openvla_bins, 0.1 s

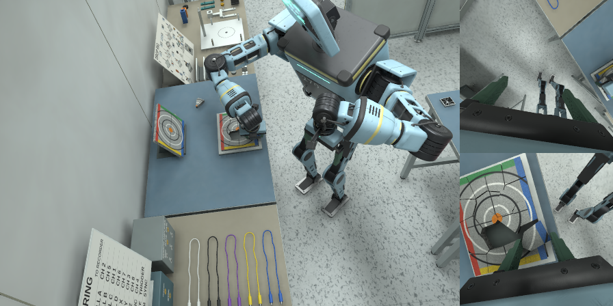R 110 -79 1593, 14 26 96, 99 -9 -12, 55. L 306 -6 1172, 15 57 81, -64 -56 52, 110. Base. Camera 2158, -15 -57 -80

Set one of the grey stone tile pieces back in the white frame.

128 126 125 129 128 128 103 128 128 128 128 128 128 255 128 128 128
